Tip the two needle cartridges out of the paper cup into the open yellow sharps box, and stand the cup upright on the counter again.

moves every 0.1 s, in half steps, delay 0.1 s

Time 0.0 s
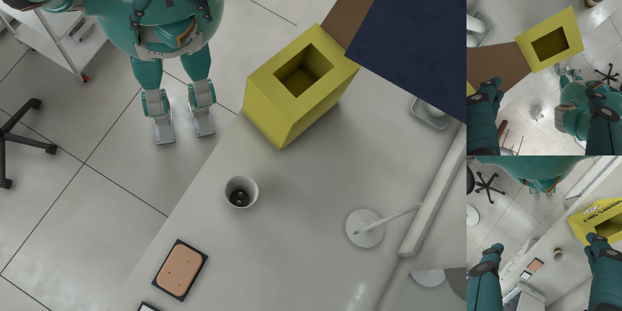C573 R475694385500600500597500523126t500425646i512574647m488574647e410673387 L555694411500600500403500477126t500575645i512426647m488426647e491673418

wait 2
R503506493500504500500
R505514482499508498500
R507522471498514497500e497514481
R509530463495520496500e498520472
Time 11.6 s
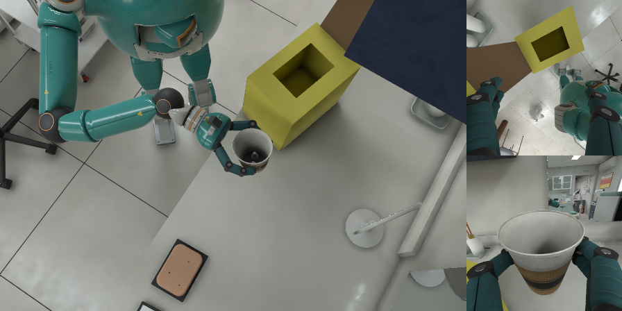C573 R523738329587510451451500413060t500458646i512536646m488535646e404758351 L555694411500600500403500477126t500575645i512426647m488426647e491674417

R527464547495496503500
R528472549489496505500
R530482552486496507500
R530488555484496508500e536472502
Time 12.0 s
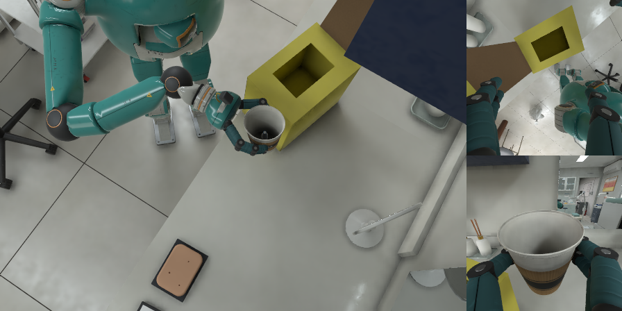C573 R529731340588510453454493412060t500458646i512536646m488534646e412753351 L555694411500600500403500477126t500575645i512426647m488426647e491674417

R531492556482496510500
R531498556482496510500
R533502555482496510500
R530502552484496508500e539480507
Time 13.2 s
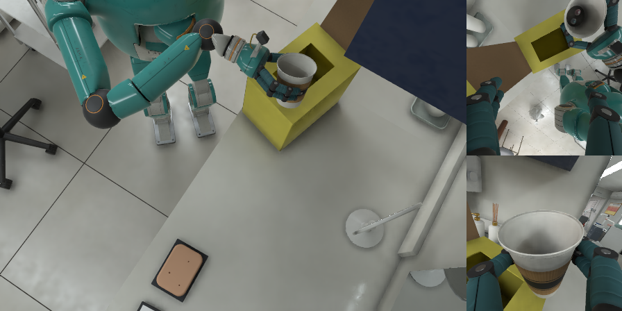C573 R546731370589510455461466415060t500458646i512536646m488534646e434745356 L555694411500600500403500477126t500575645i512426647m488426647e491674417

R503500505
hold
R500500500
hold
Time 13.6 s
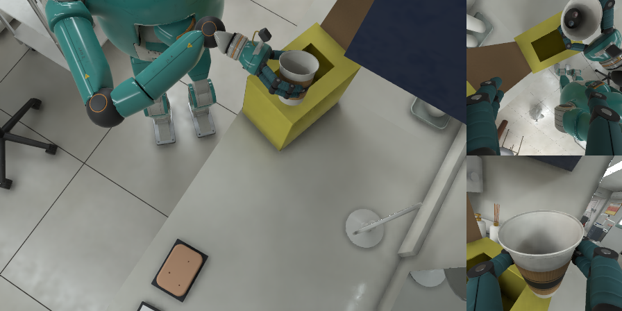C573 R546731370589510455461466415060t500458646i512536646m488534646e434745357 L555694411500600500403500477126t500575645i512426647m488426647e491674417

R500500500498500501500
R500502500495500503500i500497500m500497500
R500502500489498505500t500503500i500498500
R503502501483498507500m500498500
R504502499478500510500e500472500
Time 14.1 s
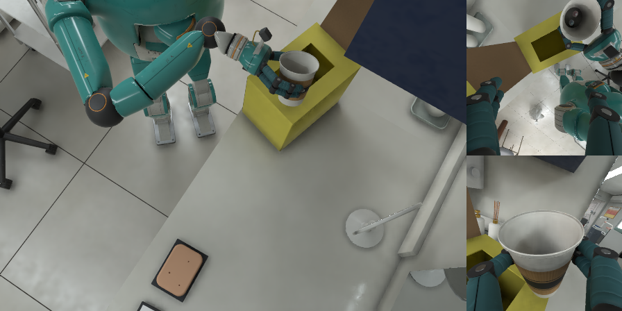C573 R546732370589510455462460417060t500458646i512536646m488534647e434744356 L555694411500600500403500477126t500575645i512426647m488426647e491674417

R505504497475500512500
R505504497471500515500
R503506498471500515500
R504506499473502514500
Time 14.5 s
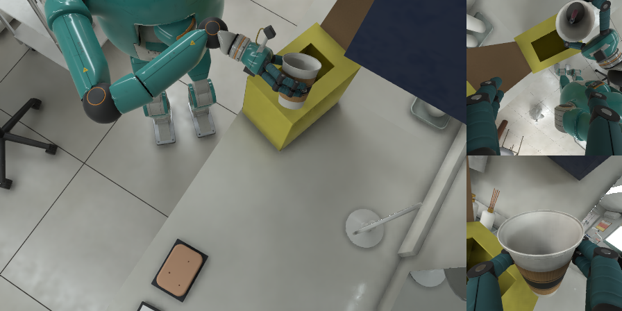C573 R548732370588509453467440427060t500458646i512536646m488535647e434738356 L555694411500600500403500477126t500575645i512426647m488426647e491674417

R506506501473502514500t500502500e507470507
R506502501471502515500
R503502501473502514500
R503506501476502511500i500498500
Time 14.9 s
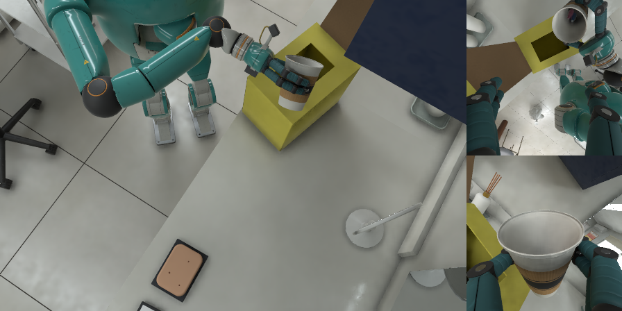C573 R549733370586508450474423442061t500458646i512536646m488535647e436732358 L555694411500600500403500477126t500575645i512426647m488426647e491673417

R502504499481502511500
R503504498485500510500
R502502499492500506500
hold
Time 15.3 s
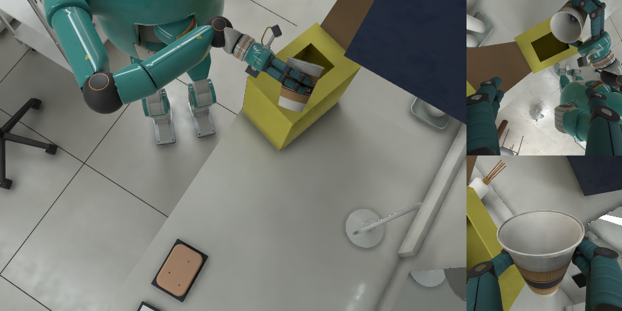C573 R549734369585507448479414454061t500458646i512537646m488535647e437728359 L555694411500600500403500477126t500575645i512426647m488426647e491673417

hold
hold
R501500502492500503500e501488502
R503502501484500508500
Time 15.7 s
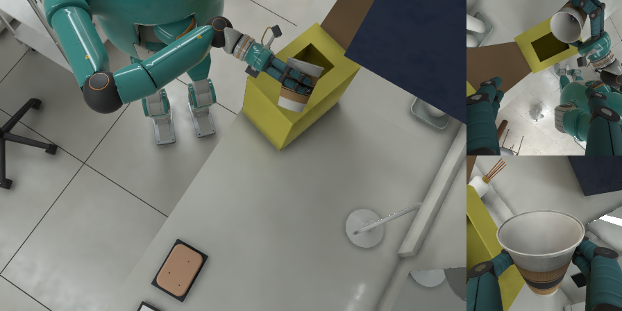C573 R549734370585507448480412456061t500458646i512537646m488535647e437727359 L555694411500600500403500477126t500575645i512426647m488426647e491673417

R503504501479500512500
R503506501476498514500
R504508502474498515500
R502506503474498518500e505468511
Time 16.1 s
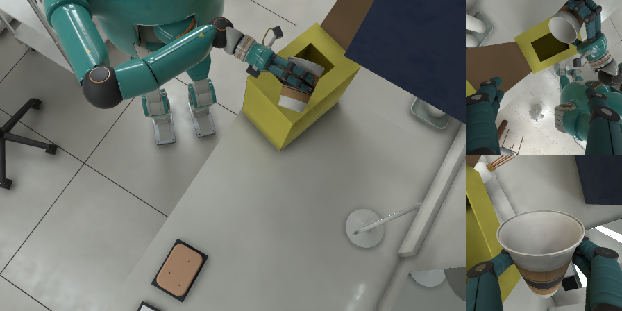C573 R550736370585506447490404472061t500458646i512537646m488535647e438723360 L555694411500600500403500477126t500575645i512426647m488426647e491674417

R504504507474498518500
R506502508472498516500
R504502509474498515500
R501502509477498516500e507470514
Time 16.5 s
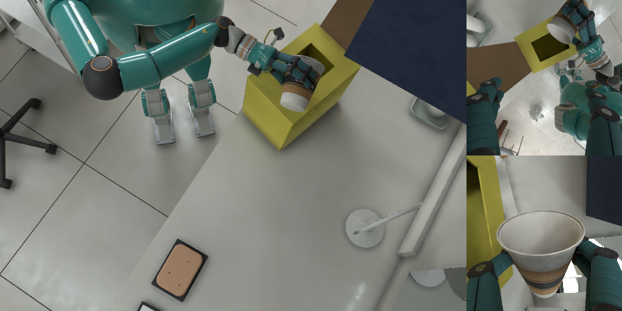C573 R551736371585506447503400493061t500458646i512537646m488535647e439716363 L555694411500600500403500477126t500575645i512426647m488426647e491674417

R501502509480498513500
R501502509482498512500
R501500509483500511500
R503502508483500511500
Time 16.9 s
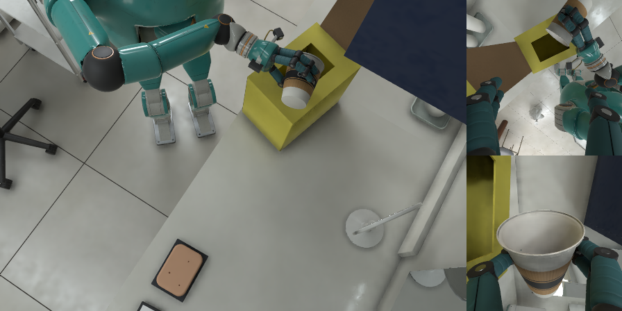C573 R551737373585507447513401507061t500458646i512537646m488535647e441712366 L555694411500600500403500477126t500575645i512426647m488426647e491674417

R504502507484498508500
R502500506484498508500e505480514
R502498506485500510500
R503496508485500510500
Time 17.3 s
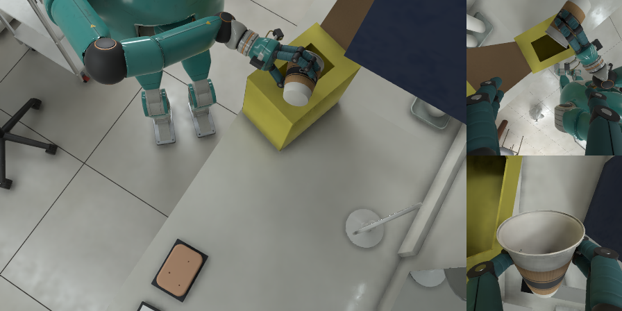C573 R552736375585506447519404520061t500458646i512537646m488535647e442707369 L555694411500600499403500477126t500575645i512426647m488426647e491673418

R503504508485498510500
R503498505485498510500
R504498507485498510500
R506496508484498508500
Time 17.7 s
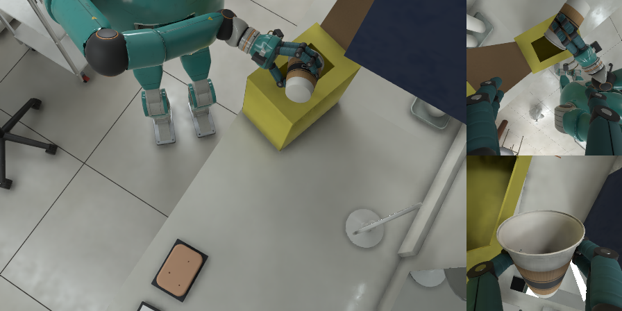C573 R552737376585507447526409531061t500458646i512537646m488535647e443704371 L555694411500600500403500477126t500575645i512426647m488426647e491673417

R504496509484500508500
R503498508485500510500
R503498508485498510500e505478518
R503498508485498510500
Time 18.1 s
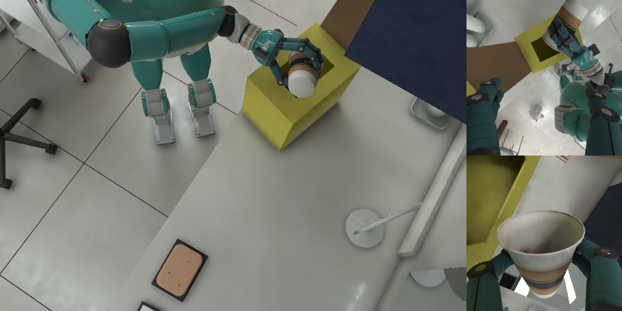C573 R553736378585507447532414540061t500458646i512537646m488535647e445702374 L555694411500600500403500477126t500575645i512426647m488426647e491673417

R501494509485500510500
R501498509485500510500
R502498511484498508500
R502500511487498509500
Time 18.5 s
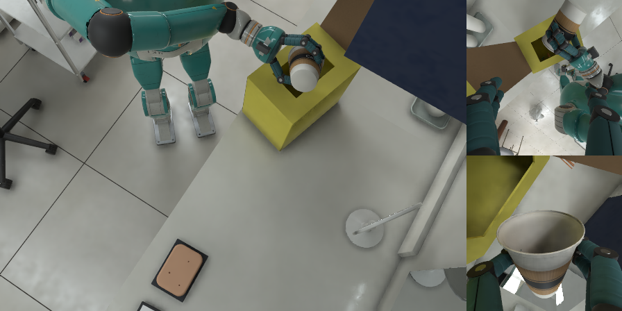C573 R554735380585507447538423552061t500458646i512537646m488535647e446697378 L555694411500600500403500477126t500575645i512426647m488426647e490673417

R502498511487500509500
R502496506487500506500
R499498503
R500500500498500501500
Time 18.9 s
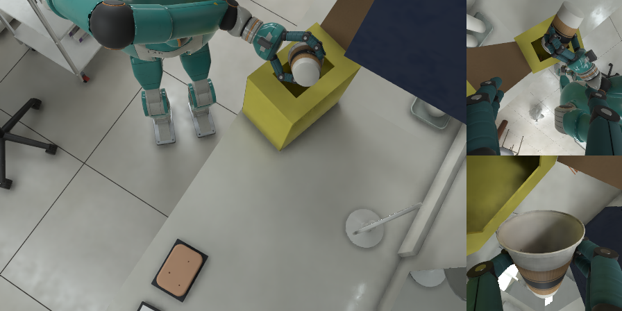C573 R554735382585506447541429558061t500458646i512537646m488535647e447695381 L555694411500600500403500477126t500575645i512426647m488426647e490673417

R500500500
hold
hold
hold
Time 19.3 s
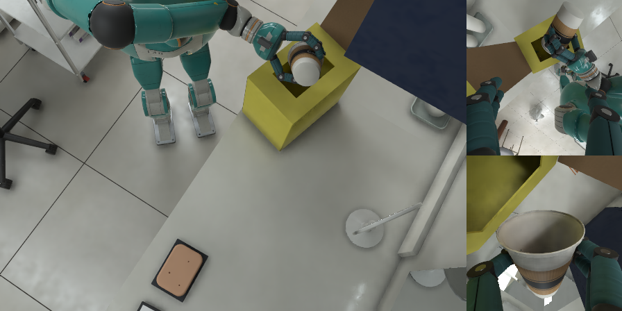C573 R554735382585506447541430558061t500458646i512537646m488535647e447695381 L555694411500600500403500477126t500575645i512426647m488426647e490673417

hold
hold
R499500498507500496500
R499500496514500493500e494506492
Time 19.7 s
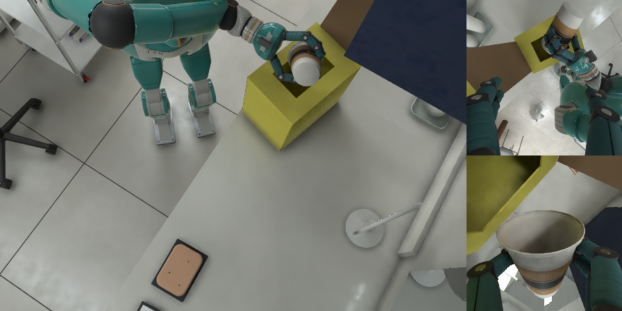C573 R554735382585506447541428556061t500458646i512537646m488535647e447696380 L555694411500600500403500477126t500575645i512426647m488426647e490673417

R498498494521502488500
R497496492526502485500
R497492492529502483500
R495498489529502483500
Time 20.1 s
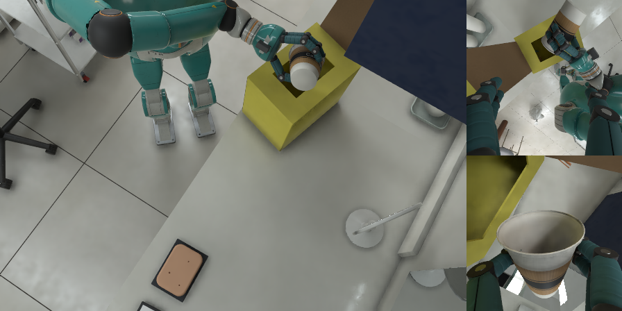C573 R553734380585507447534417543061t500458646i512537646m488535647e446698377 L555694411500600500403500477126t500575645i512426647m488426647e491674417

R493494486529502483500
R492492484529502483500e483518478
R490494482529502485500 Le498498504
R488492479529502485500e479516476
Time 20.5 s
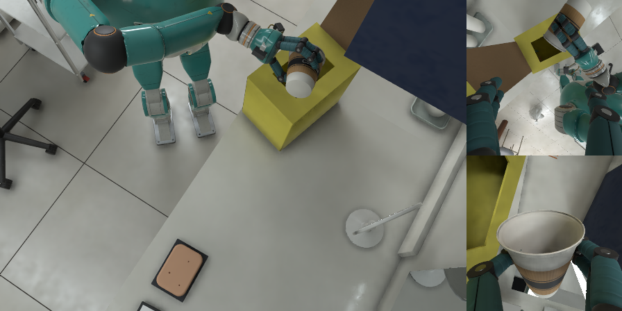C573 R552731377585508448521404521061t500458646i512537647m488535647e441703371 L555693412501600499403500477126t500575645i512426647m488426647e490672419

R484504472532504486500 Le504512492
R483478468526504482500
R481486465528504484500
R479496461532504486500
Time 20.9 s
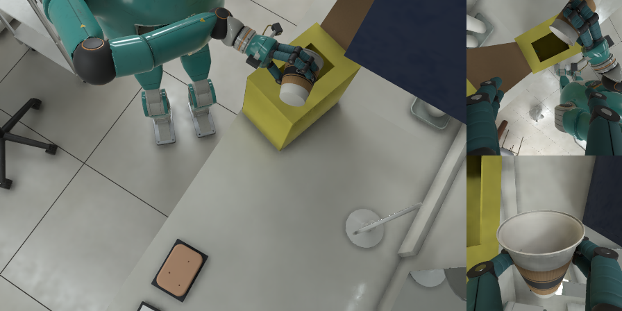C573 R548731370584510447510401497061t500458646i512537647m488535647e435708364 L555694412500600500403500477126t500575645i512426647m488426647e491673418

R479488459529502485500
R477490455529502485500
R474492455529504485500
R474494455529504485500
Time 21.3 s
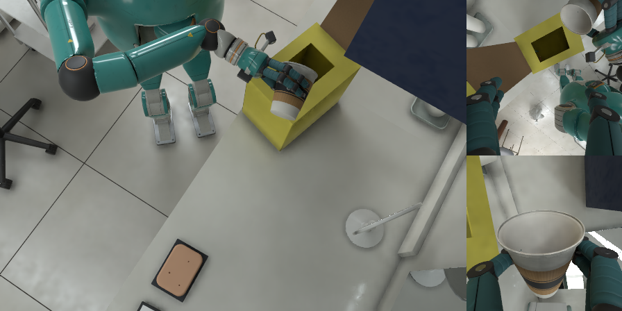C573 R542729360584512448499403475061t500458646i512537647m488535647e426714358 L555694411500600500403500477126t500575645i512426647m488426647e491673418

R472496451529504485500e459524479
R471498450529506485500
R471500450530506484500
R471500450529504485500
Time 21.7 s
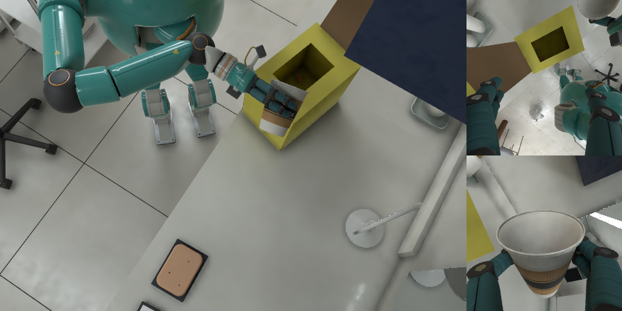C573 R537728351584514447488411456061t500458646i512537647m488535647e419719355 L555694411500600500403500477126t500575645i512426647m488426647e491674417

R470508448529504485500e458528488
R471510447529506485500
R474514450529506485500
R475522452529506485500
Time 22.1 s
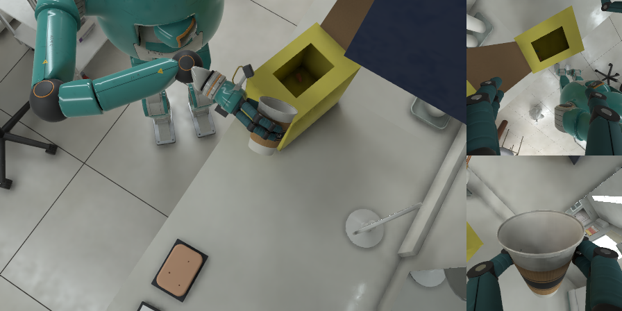C573 R530730339584517448476425438061t500458646i512537647m488535647e410725352 L555694411500600500403500477126t500575645i512426647m488426647e491673418

R477526452528506484500
R477528452528506484500e472538495
R479534459529506485500
R480536463529506485500
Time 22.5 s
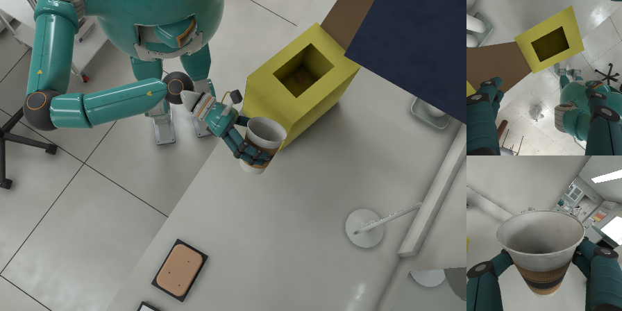C573 R525736328583518448464446424061t500458646i512537647m488535647e402736350 L555694411500600500403500477126t500575645i512426647m488426647e491673418

R483544464530506484500
R485544467528506484500
R488550475528508484500
R488550479528508484500e489550502
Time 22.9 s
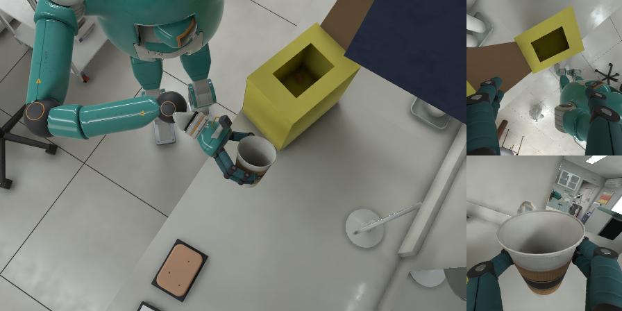C573 R521747321583520448455469416061t500458646i512537647m488535647e399748350 L555694411500600500403500477126t500575645i512426647m488426647e491673418

R489554481523506487500
R491556480518504490500
R493558483516504492500
R494560487514504493500
